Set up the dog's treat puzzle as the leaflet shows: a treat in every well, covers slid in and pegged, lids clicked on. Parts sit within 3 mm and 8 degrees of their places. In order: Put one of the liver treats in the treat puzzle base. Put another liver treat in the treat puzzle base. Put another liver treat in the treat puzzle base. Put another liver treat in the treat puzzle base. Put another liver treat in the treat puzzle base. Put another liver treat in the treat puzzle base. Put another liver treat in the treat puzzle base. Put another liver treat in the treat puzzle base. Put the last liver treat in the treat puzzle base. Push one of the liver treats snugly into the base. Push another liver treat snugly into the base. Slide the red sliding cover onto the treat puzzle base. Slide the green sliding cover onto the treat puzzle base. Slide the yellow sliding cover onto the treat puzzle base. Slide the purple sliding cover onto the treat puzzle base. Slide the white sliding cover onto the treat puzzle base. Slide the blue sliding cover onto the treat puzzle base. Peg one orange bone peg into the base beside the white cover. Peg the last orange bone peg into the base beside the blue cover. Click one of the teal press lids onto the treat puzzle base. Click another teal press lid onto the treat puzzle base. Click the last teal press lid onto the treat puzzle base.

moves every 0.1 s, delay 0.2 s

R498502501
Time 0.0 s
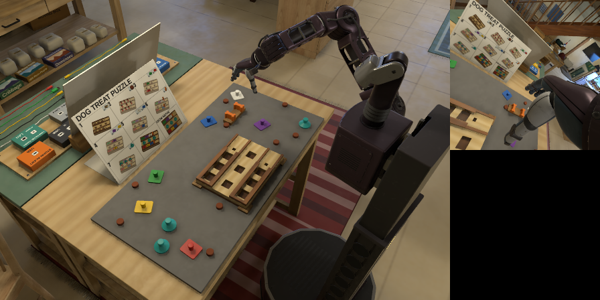C547 R520691508500600501429499570081t513490603i518589604m503589605r489590602l476588586e590649531

hold
Ri501500500r500491501l500498501
Rm501500500r500464495l502480506
Ri502500500m502500500r502447473l505455497
Rr502458456l506449473
Rl503469461
Rl502491469
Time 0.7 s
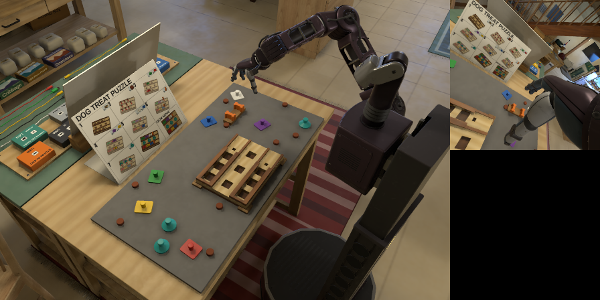C547 R520692508500600501429499570081t513490603i519589604m504589605r489552595l478564591e591649532

Rl500500489
Rr500500496l501500496
Rr500501497 B499499503
B498497510
Rr500500499l500500499 B496494520
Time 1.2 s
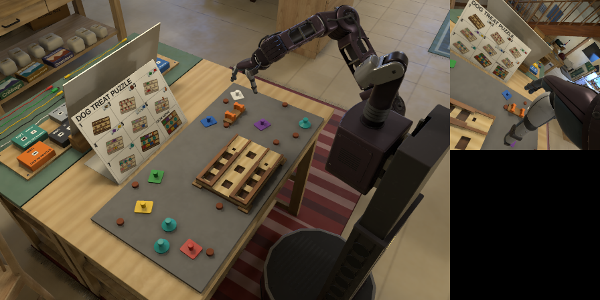C547 R520692508500600501429499570081t513489603i520589604m505589605r491533558l482532552e591649531

B494490530
B492487540
B491484550
B489482558
B488479565
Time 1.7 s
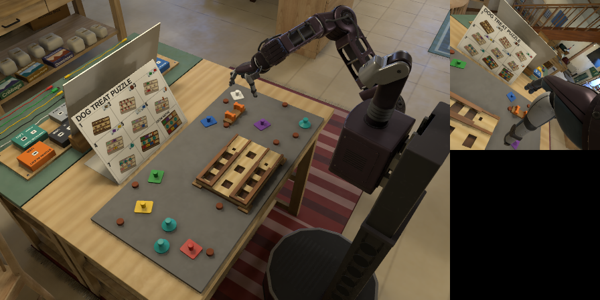C547 R519692501500600501423499564081t513489603i520589604m505589605r491534556l482533550e588649531

B487477572
B486475578
B485474582
B484473584
B484472585
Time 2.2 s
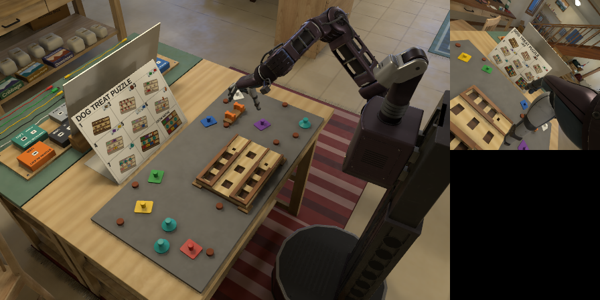C547 R520692482500600501410499544081t513489603i520589604m505589605r491534556l482533550e579649526

B484472586
B485472585
B486474581
B486475577
B486477573
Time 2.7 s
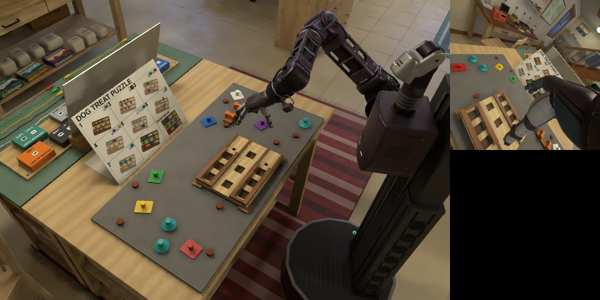C547 R528692458499600501401499515081t513489603i520589604m505589605r491534556l482533550e571649518

B488479567
B489481560
B490483552
B491486542
B493490532
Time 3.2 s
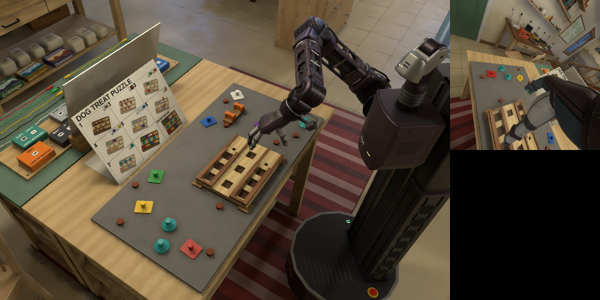C547 R537693438500600501400500490081t513489603i520589604m505589605r491534556l482533550e566648512

B496493522
B498497512
hold
hold
hold
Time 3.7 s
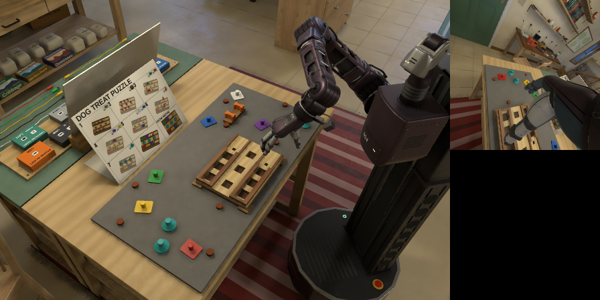C547 R544692434499600501402499480081t513489603i520589604m505589605r491534556l482533550e565648510

hold
R498502502
R498502503
R496503506501499499500
R492504512502497498500
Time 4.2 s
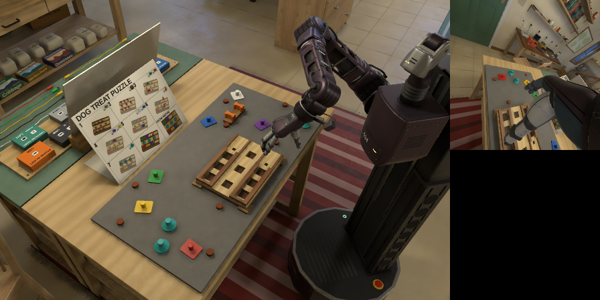C547 R545691434499600500402499480081t513489603i520589604m505589605r491534556l482533550e565648510

R487507521502494497500
R483510531503492496500e499503522
R481514541504490495500e500505530
R480518548504488495500e500509537
R481522554504486494500e501516544
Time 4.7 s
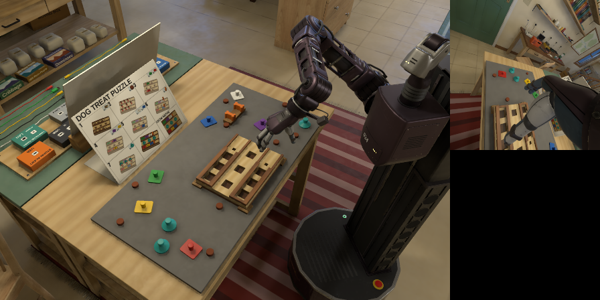C547 R540694443503600504404504472081t513489603i520589604m505589605r491534556l482533550e563652521

R483528560504484493500e504521550
R487533564503482493500e509525553
R493538566502481494500e515528556
R499540565500480495500e521531556
R506543563499480496500e527534555
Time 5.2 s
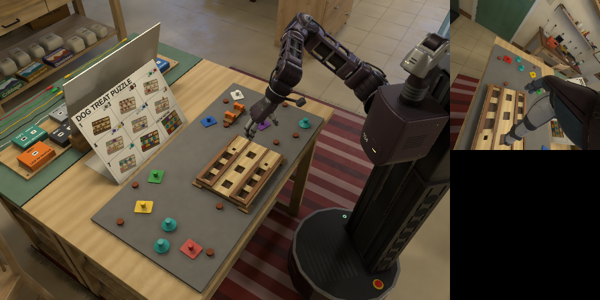C547 R533705468510599512414515452081t513489603i520589604m505589605r491534556l482533550e564662542

R512544560497480497500e534536552
R518544555496481498500e540536548
R522542548495482500500
R525539541495483501500
R526535534494485502500
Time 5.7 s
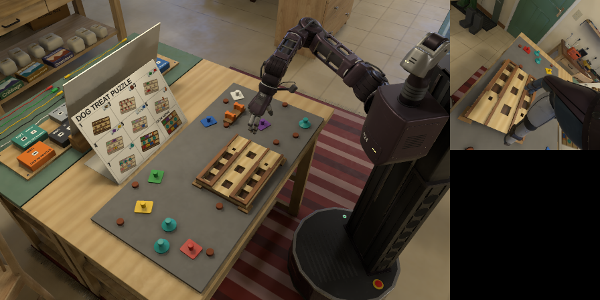C547 R537725498512599512435517426081t513489603i520589604m505589605r491534556l482533550e578681569

R525530527494487503500
R523525521495489504500
R520520516496492504500
R516516512496494503500
R511512509497496503500
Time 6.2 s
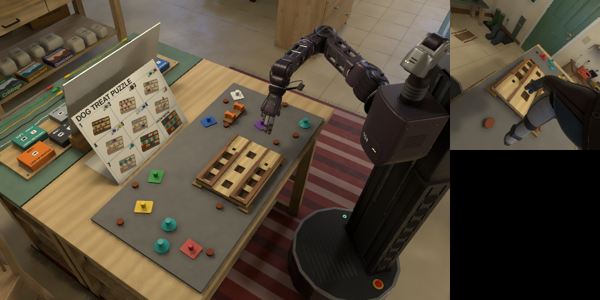C547 R550740513504600505454506411081t513489603i520589604m505589605r491534556l482533550e598696583

R506508506498497502500
hold
hold
hold
hold
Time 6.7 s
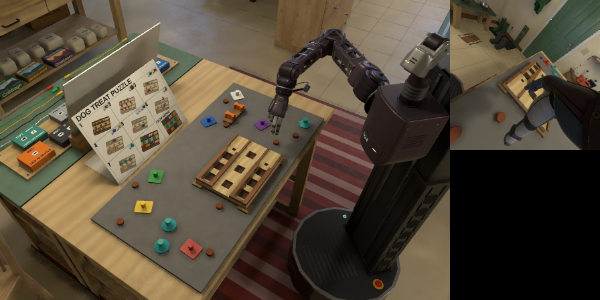C547 R556745517499600500460500408081t513489603i520589604m505589605r491534556l482533550e608700586

hold
R497503502
R496503502
hold
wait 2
R499508503t500506501i500492501m500493500
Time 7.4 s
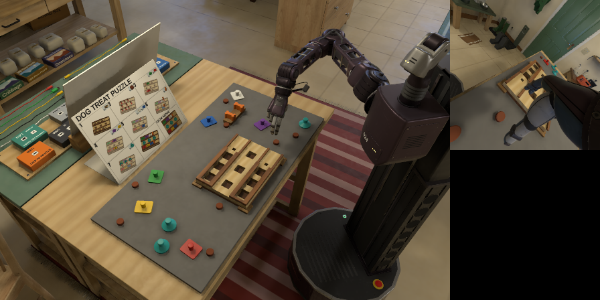C547 R555745517499600500460500408081t513489603i520589604m505589605r491534556l482533550e607700586

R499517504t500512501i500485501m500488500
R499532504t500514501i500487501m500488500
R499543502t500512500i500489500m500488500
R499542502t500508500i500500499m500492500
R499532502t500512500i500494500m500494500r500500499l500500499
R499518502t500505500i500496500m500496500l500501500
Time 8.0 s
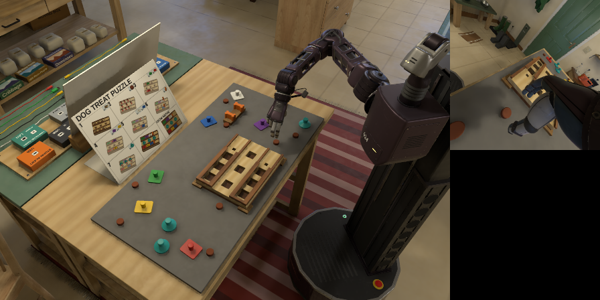C547 R556755518499600500460500408058t513504605i520573606m505575605r491534556l482533550e606701585

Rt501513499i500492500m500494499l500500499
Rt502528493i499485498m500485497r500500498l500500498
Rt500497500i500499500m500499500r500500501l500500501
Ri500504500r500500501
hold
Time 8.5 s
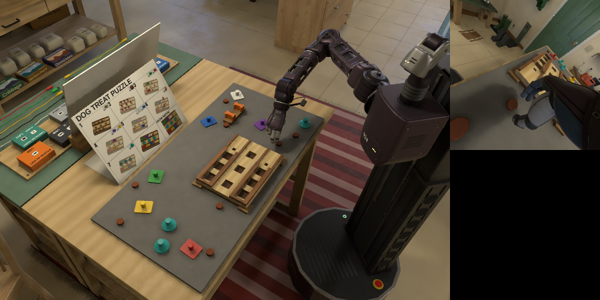C547 R556763518499600500460500408027t514523603i520563605m505563604r491534555l482533549e604701585

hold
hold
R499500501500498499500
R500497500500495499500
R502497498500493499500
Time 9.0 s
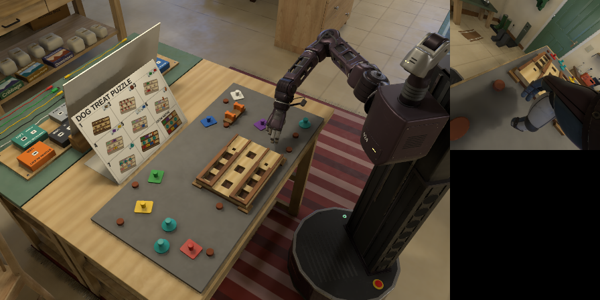C547 R556763518499600500460500408043t513511605i520567605m505567605r491534556l482533550e604701585

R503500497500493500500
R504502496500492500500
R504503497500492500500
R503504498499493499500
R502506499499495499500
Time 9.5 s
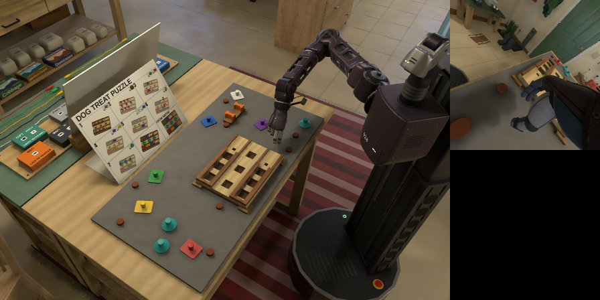C547 R558762516499600501471501404043t513511605i520567605m505567605r491534556l482533550e603700584

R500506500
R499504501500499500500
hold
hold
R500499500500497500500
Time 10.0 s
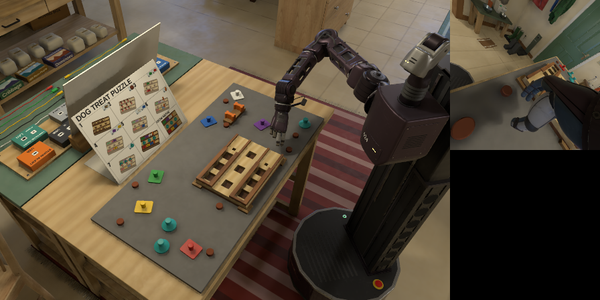C547 R559763515500600500476500403043t513511605i520567605m505567605r491534556l482533550e602700584

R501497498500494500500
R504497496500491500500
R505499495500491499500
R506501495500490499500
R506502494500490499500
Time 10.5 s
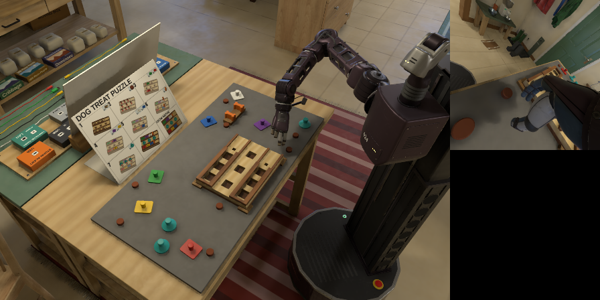C547 R560762514499600500483500402043t513511605i520567605m505567605r491534556l482533550e601700584

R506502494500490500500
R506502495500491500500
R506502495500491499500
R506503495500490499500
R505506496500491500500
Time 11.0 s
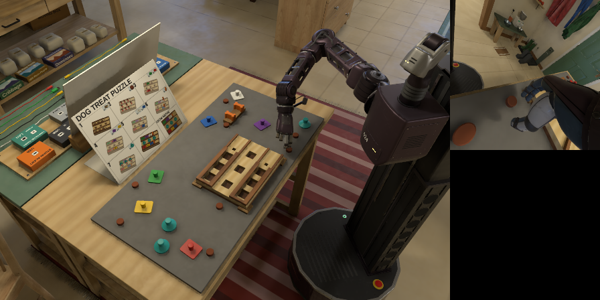C547 R564762510499600501499501400043t513511605i520567605m505567605r491534556l482533550e598699583

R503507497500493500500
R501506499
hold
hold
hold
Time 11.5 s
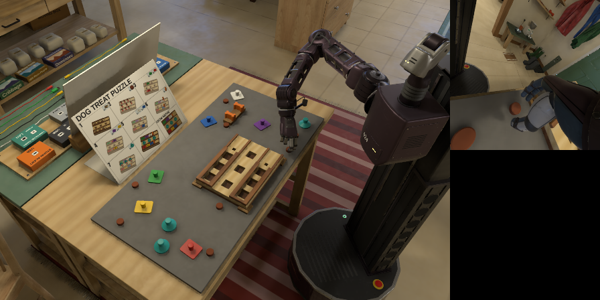C547 R567763508499600501511501401043t513511605i520567605m505567605r491534556l482533550e595699582

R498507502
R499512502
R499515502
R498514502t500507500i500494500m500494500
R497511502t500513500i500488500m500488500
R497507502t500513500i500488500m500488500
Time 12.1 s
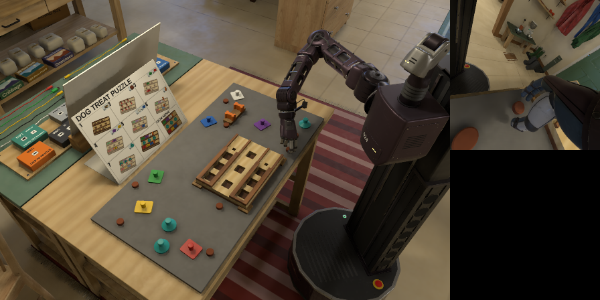C547 R567766508500600501511501401043t513511605i520567605m505567605r491534556l482533550e594700581

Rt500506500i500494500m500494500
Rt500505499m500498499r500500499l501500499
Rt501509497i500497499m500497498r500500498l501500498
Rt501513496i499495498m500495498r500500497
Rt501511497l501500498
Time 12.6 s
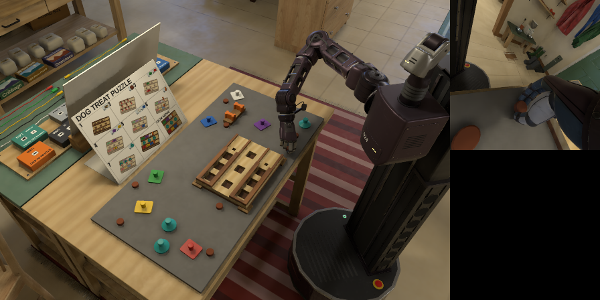C547 R567769508500600501511501401021t513522605i520556605m505556605r491534555l482533550e593700581

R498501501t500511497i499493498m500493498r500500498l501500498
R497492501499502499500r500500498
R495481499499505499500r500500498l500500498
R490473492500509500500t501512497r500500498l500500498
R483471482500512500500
